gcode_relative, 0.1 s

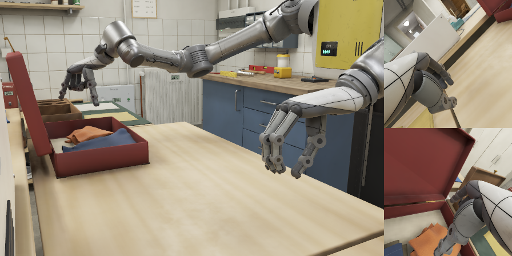R 791 -392 148, 17 -1 -99, 76 -64 14, 73, tips 9 -10 133, 16 112 134, 7 47 80, -11 44 71. L 533 312 123, 34 2 -94, -93 18 -33, 26, tips 15 -30 134, 25 -72 135, 6 -72 135, -11 -72 132. Base. Camera 867 746 311, -36 -90 -23, -93 37 -1

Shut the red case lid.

T1 G91 G1 X0.9 Y1.2 Z7.6 A-0.6 B-1.0 C2.9 S73.7
